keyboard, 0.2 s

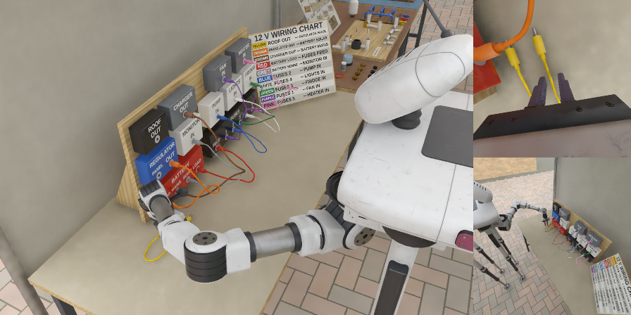R -242 1026 949, 14 96 23, 85 0 -52, 23. Base. Camera 1051, -3 61 79, 100 4 0

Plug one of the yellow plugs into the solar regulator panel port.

> d1 r2 w5 i1 z5
